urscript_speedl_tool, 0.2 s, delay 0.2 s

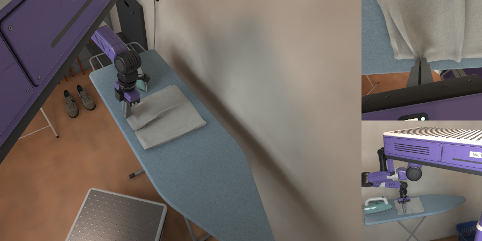R -238 902 727, -17 98 -13, 66 2 -75, 2. Camera 1814, -1 79 61, 100 1 0

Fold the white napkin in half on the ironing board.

speedl(in_tool([0.013, 0.058, -0.127, 0.09, -0.13, 0.25]), a=5)
rq_move(255)
